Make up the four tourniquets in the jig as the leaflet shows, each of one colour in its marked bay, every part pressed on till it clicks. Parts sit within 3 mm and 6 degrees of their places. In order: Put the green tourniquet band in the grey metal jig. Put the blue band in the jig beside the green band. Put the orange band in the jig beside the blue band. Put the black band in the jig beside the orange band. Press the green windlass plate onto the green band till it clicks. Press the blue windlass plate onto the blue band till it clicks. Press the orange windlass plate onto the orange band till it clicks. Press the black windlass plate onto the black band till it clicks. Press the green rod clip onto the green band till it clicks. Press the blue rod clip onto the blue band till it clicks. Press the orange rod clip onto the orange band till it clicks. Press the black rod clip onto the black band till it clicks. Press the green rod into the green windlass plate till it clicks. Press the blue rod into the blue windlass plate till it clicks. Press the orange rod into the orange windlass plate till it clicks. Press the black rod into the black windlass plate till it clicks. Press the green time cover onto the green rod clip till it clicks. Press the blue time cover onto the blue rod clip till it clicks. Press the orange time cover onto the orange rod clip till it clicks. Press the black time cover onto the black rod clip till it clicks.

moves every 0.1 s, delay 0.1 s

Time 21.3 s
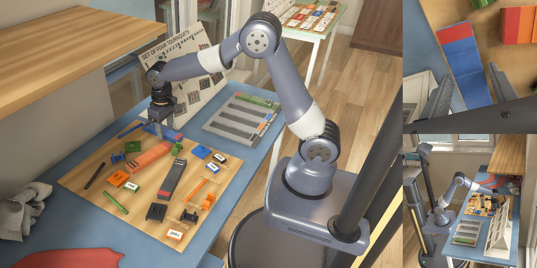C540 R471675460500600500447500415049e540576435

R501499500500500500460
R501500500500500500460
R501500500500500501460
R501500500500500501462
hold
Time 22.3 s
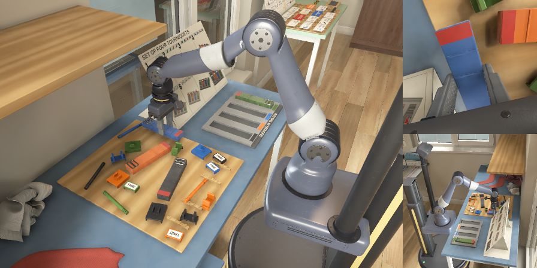C540 R473669458500600500446500416037e545572433

R536483469500503500500
R546494466500507500500
R554499480500513499500
R557500499500520499500
R552501518499527500500
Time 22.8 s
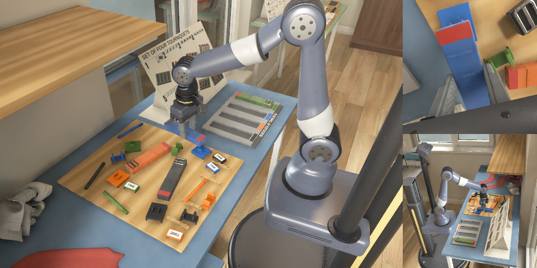C540 R495664445500600500434500425037e562563425

R545500530500532500500
R536500533500535499500
R527500530500535499500
R522500528501535500500
R520500527501535500500
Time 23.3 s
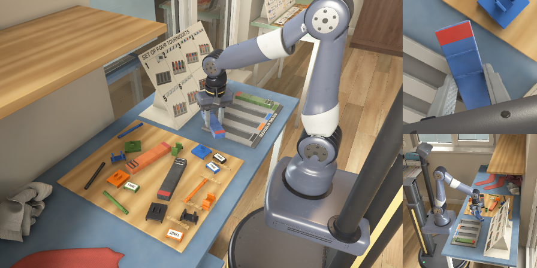C540 R517665461500600500401500484037e577560425

R519500525500534500500
R518500523500534500500
R516500521501534499500
R515500521501534499500
R515500520500534500500
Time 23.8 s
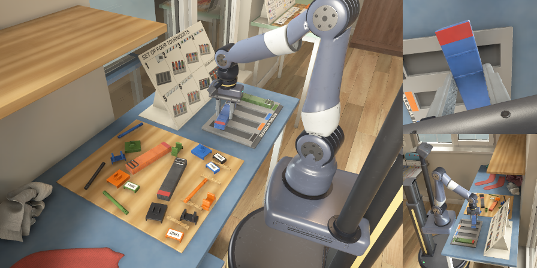C540 R526665473500600500412500548037e579560427

R516500520500535500500
R515500519500534500500
R514500519501534500500
R514500519501535500500
R514500518500535500500
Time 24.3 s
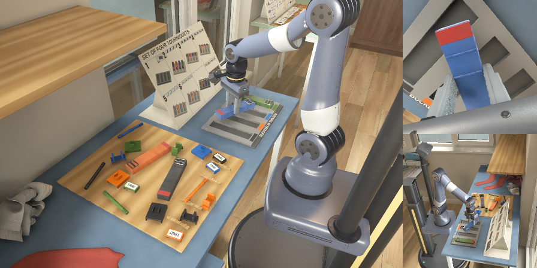C540 R535665484500600500461500592037e580560430

R515500518500534500500
R515500519500534499500
R515500520500534499500
R515501520501533500500
R515503518501530500500
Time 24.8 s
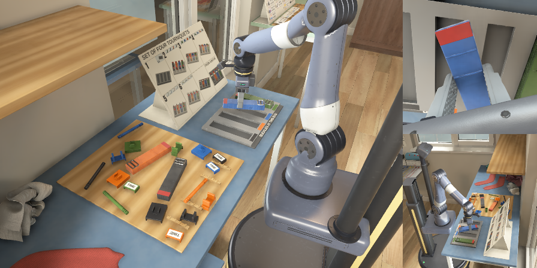C540 R543666494500600500525500597037e580561434

R513505516500526500500
R509509512500518500500
R505511507500509500500
R502507502500504499500
hold
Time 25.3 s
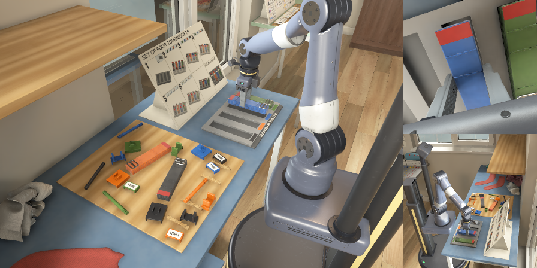C540 R547670500500600500552500586037e579562439

hold
hold
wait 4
R500505500501500501500
R499510500
R499510500
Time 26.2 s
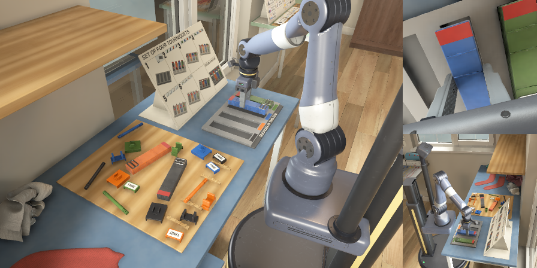C540 R547671500500600500552500585037e579562439

R500508500
R501506500
R501506500
R500505500
R500503500
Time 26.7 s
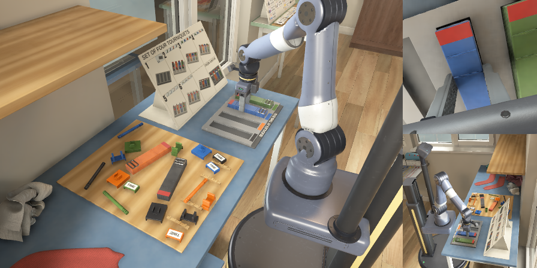C540 R547676500500600501552500585037e577563442

R500503500
hold
hold
R500503500500500500514
R500503500500500500512
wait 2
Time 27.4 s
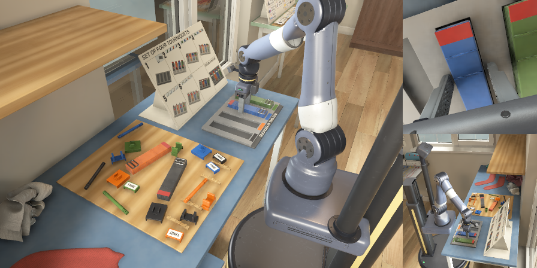C540 R547676500500600500552500585049e577563442

R500496500
R499487499
R492481493501497500500
R480481483500493500500
R469485473500489500500
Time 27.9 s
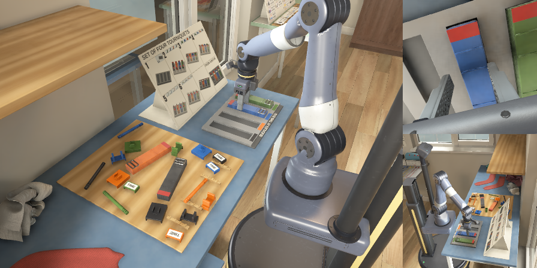C540 R543669496500600501548499588049e578561437

R460493465500485500500
R456498461500482500500
R455499461499480500500
R455499461499479501500
R455499461499477501500
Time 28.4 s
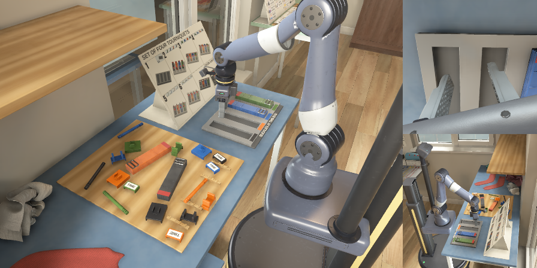C540 R521667478500600501519499598049e574561432

R455499461500476500500
R454499461500476500500
R455499462499476500500
R455498462499476500500
R455498462499477501500
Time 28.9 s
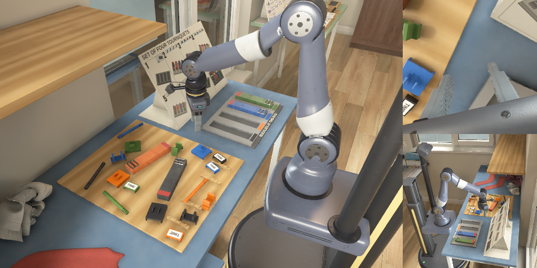C540 R494667456501600501470499595049e561564429

R455499462499478501500
R455499462499478500500
R455499460499480500500
R459499463500483501500
R464501469500487501500
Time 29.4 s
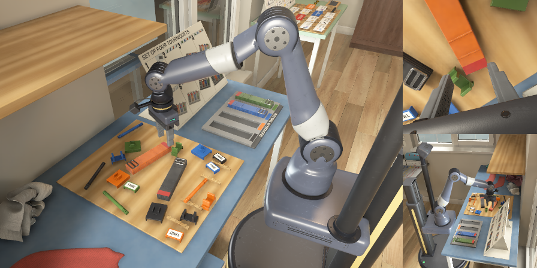C540 R471666437500600500439500579049e547570425

R473504477499491501500
R484507487499495501500
R493507494
R498503498500499500500
hold
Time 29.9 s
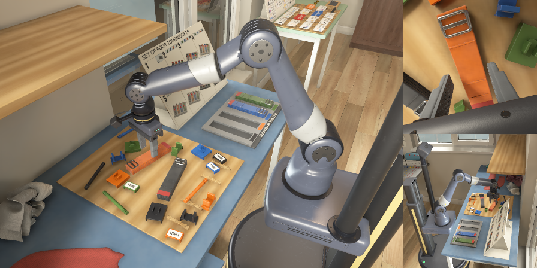C540 R460669428500600500430500571049e537576421

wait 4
R501499501
hold
R502499501
hold
hold
R500505500
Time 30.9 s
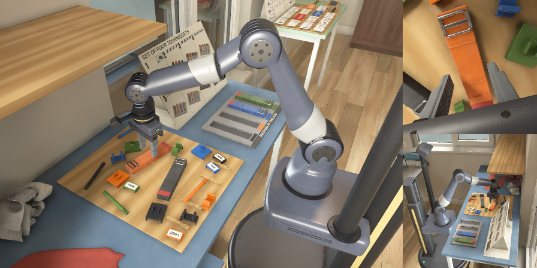C540 R460669428500600500429500571049e537576421

R500510500
R500512500
R500511501
R501508501
R501505500
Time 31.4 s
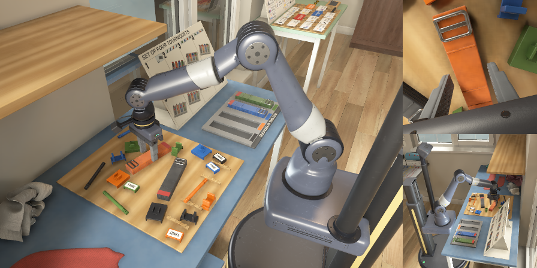C540 R460674428500600500429500571049e535577422

R501502500
hold
hold
R501499500499501501460
R501500500499501501460
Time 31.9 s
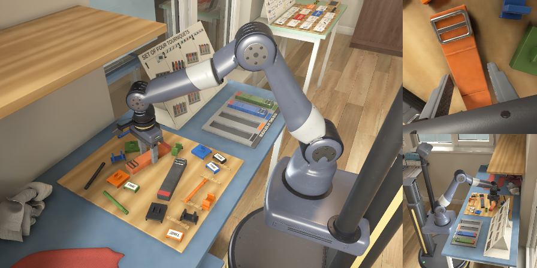C540 R460675428500600500430500571046e535577422

R501500501500500500460
R501500501500500500462
R501500501500500500500
hold
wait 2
R501491500
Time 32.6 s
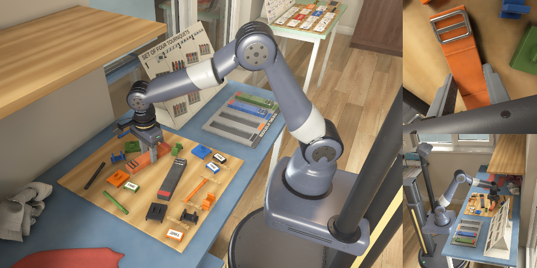C540 R460675428499600499430500571037e535577422

R502481501
R507470505500497500500
R514466510500494500500
R529475520500486500500
R542488529500478500500
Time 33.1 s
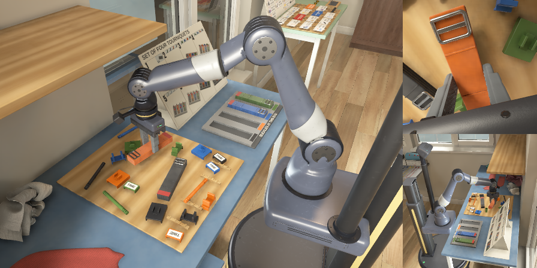C540 R465663431499600500425500566037e545571423

R547497533500473500500
R547501533501470500500
R545502531501468499500
R543501530501468499500
R542501530500468500500
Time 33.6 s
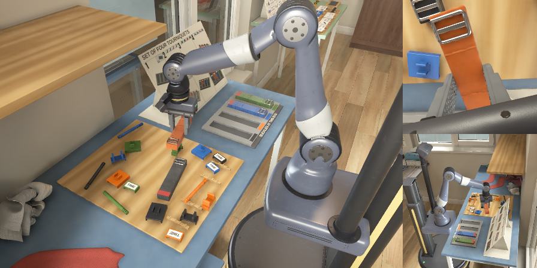C540 R490662448499600500401499517037e563563426

R542501529500468500500
R541501529501467499500
R542502529501467499500
R543502530500468499500
R545502532500468500500
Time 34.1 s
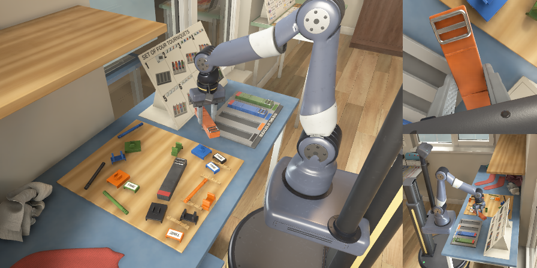C540 R513663464499600500410499457037e576560427

R546502532501469500500
R546503532501471499500
R540505528501477499500
R532508523501483499500
R520511515501490499500
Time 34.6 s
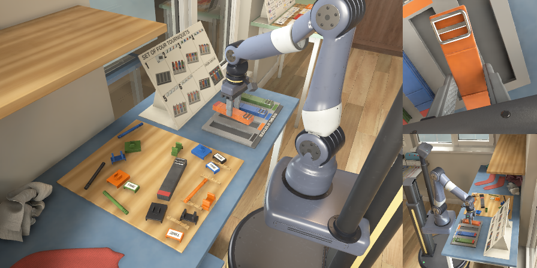C540 R536666479499600500442499418037e582559427

R510513507500495499500
R503509502500498500500
R500502501
hold
hold
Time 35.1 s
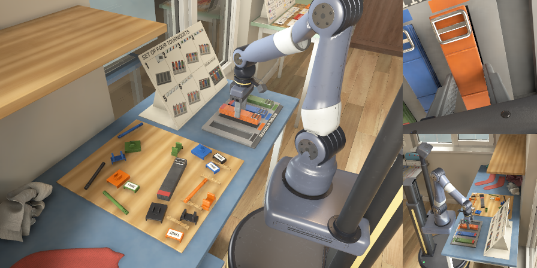C540 R540670482500600500448500414037e581560429

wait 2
R500500500
hold
R500500499
hold
R500500500
hold
R500502500
R500506500500500499500
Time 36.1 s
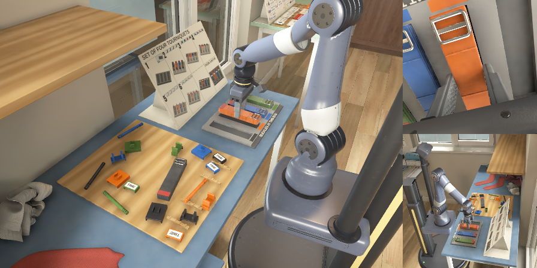C540 R540670482500600500448500414037e581560429

R500509500
R500510500
R501508500
R501506500
R500505501
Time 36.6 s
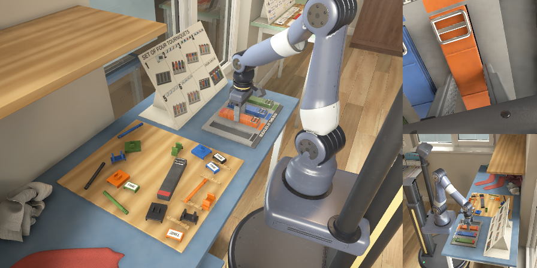C540 R540675482501600500448500414037e579560432

R500504500
R501503500
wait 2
R501503500500501500514
R501503500500501500512
hold
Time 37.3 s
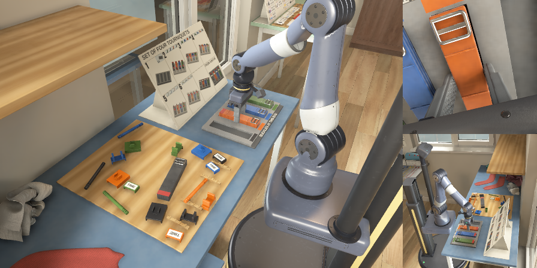C540 R540676482501600499448500415044e578560433

R500501500
R499496500
R498487498500499500500
R493480490500495500500
R484481477500489500500
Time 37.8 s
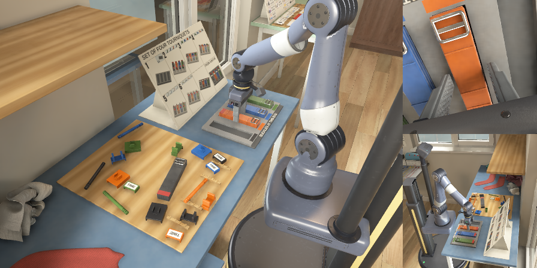C540 R540672481501600500449500414049e579560431

R474487465500482500500
R467493456500475500500
R464497451499469500500
R466499452499467501500
R467499454499466501500
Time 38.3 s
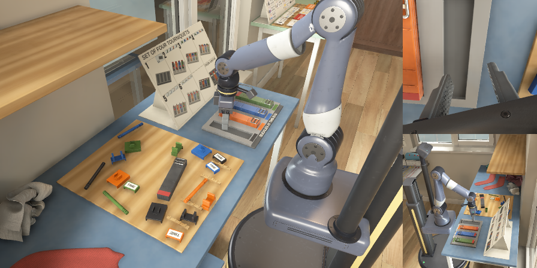C540 R521667458501600500497500400049e580559423

R467499456499466501500
R468499458499466501500
R468499457499465500500
R468499457499466500500
R467499456499466501500
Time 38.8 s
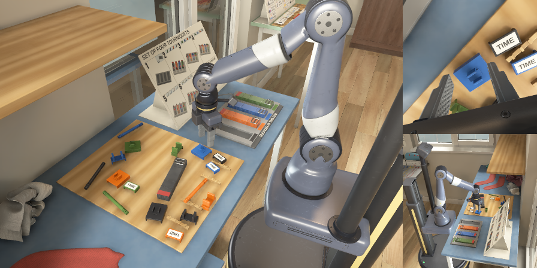C540 R503667434501600500558500418049e571560421

R466499455499466501500
R466499453499467501500
R467499455499471500500
R471500460500477500500
R477504469500484501500
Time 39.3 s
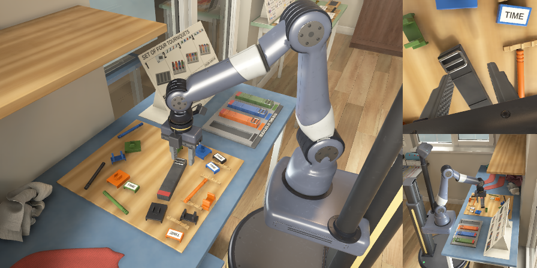C540 R485666410501600501592500461049e557565415

R486508481499491501500
R493507491499496501500
hold
hold
R501500501
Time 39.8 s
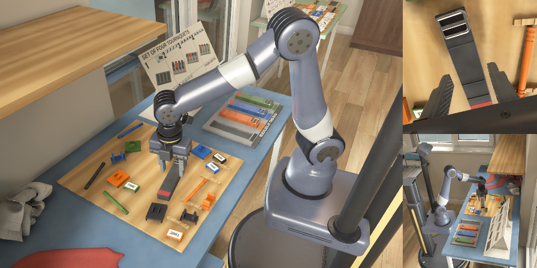C540 R481669405500600500595500469049e553566413

hold
hold
hold
R501499501
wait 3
R500505501500499500500
R500510501
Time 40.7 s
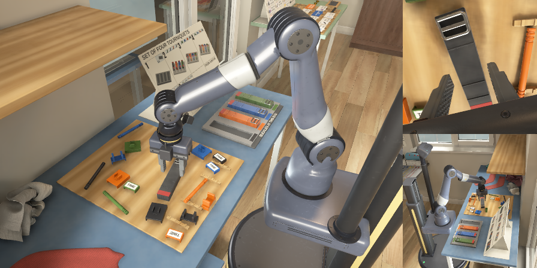C540 R481669405500600500595500469049e553566413

R500512500
R501511500
R500508500
R500505500
R501503500
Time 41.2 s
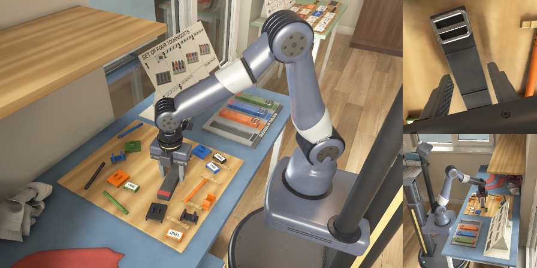C540 R481675405500600500595500470049e550568412

hold
R501499501
R500499501500500500460
R500500501500500500460
R501500501500500500460
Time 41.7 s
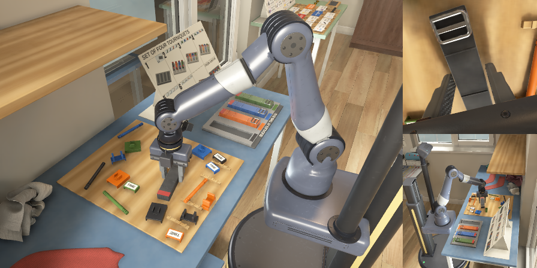C540 R481676405500600500595500470039e550568412

R501500500500500500490
R501500500500500500490
R501500500500500500490
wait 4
R501490501
R503480503500501500500
R508472510500506500500
